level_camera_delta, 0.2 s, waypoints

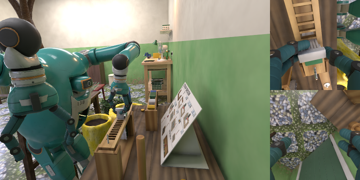R -219 211 315, 0 100 0, 81 0 59, 84, tips 0 -51 145, 12 50 147, -12 50 147. L -96 302 711, -12 99 6, -93 -14 34, 26, tips 0 22 144, 12 -16 144, -12 -27 146. Base. Camera 504, -2 28 96, 100 6 0

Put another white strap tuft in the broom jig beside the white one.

R500500500500500500501t500500500i500500500m500501500 L500513500500500500485t500492497i500500500m500512497
